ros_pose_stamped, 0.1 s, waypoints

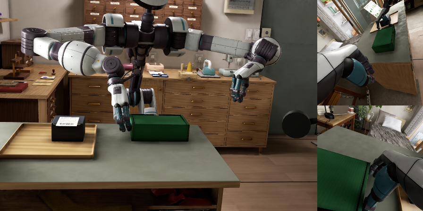R 760 -223 915, 3 24 -97, 96 -28 -4, 86, tips 14 -15 151, 30 91 155, 6 92 155. L 764 274 1024, 3 -8 -100, -43 90 -9, 5, tips 21 -45 154, 30 -71 155, 6 -70 154. Base. Camera 2173 -510 1361, -93 27 -24, 27 96 6
right_pose: {position: {x: 0.7605, y: -0.2230, z: 0.9150}, orientation: {x: -0.794, y: -0.595, z: -0.087, w: 0.088}}
right_gripper: {position: 0.0862}
right_thumb: {thumb_x: 0.0141, thumb_y: -0.0151, thumb_z: 0.1506}
right_index: {index_x: 0.0298, index_y: 0.0912, index_z: 0.1548}
right_middle: {middle_x: 0.0062, middle_y: 0.0917, middle_z: 0.1546}
left_pose: {position: {x: 0.7639, y: 0.2742, z: 1.0237}, orientation: {x: -0.223, y: 0.974, z: -0.042, w: 0.007}}
left_gripper: {position: 0.0048}
left_thumb: {thumb_x: 0.0211, thumb_y: -0.0453, thumb_z: 0.1537}
left_index: {index_x: 0.0299, index_y: -0.0705, index_z: 0.1549}
left_middle: {middle_x: 0.0061, middle_y: -0.0704, middle_z: 0.1541}
base: {forward: 0.0000, left: 0.0000, turn_left: 0.000}

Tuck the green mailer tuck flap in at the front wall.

right_pose: {position: {x: 0.7630, y: -0.1826, z: 0.9149}, orientation: {x: -0.784, y: -0.608, z: -0.087, w: 0.088}}
right_gripper: {position: 0.0845}
right_thumb: {thumb_x: 0.0150, thumb_y: -0.0128, thumb_z: 0.1506}
right_index: {index_x: 0.0299, index_y: 0.0913, index_z: 0.1548}
right_middle: {middle_x: 0.0052, middle_y: 0.0920, middle_z: 0.1538}
left_pose: {position: {x: 0.7641, y: 0.2745, z: 1.0231}, orientation: {x: -0.227, y: 0.973, z: -0.039, w: 0.008}}
left_gripper: {position: 0.0045}
left_thumb: {thumb_x: 0.0209, thumb_y: -0.0460, thumb_z: 0.1537}
left_index: {index_x: 0.0299, index_y: -0.0700, index_z: 0.1541}
left_middle: {middle_x: 0.0061, middle_y: -0.0705, middle_z: 0.1539}
base: {forward: 0.0001, left: 0.0000, turn_left: 0.000}
